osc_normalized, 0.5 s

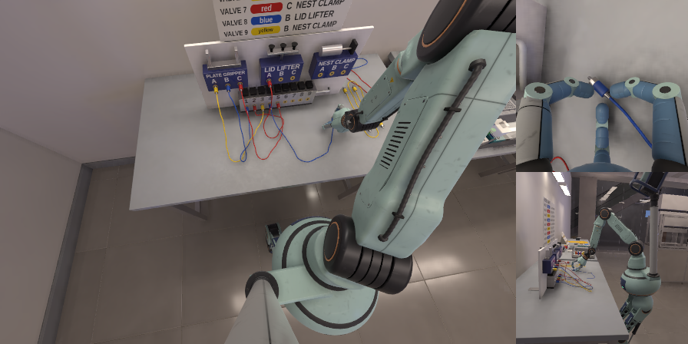R 478 -225 15, 59 -15 -79, -77 20 -61, 24, tips 0 -20 133, 17 10 133, -17 10 132. Base. Head -9 68. Camera 28 201 661, 37 -6 -93, -16 -99 0

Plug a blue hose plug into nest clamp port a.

[-0.001, -0.004, -0.065, 0.002, -0.002, 0.013, 0.66, 0.000, 0.000, 0.000, 0.000, 0.000, 0.000, 0.000, 0.000, 0.000, 0.000, 0.000, 0.000, 0.000, 0.000]
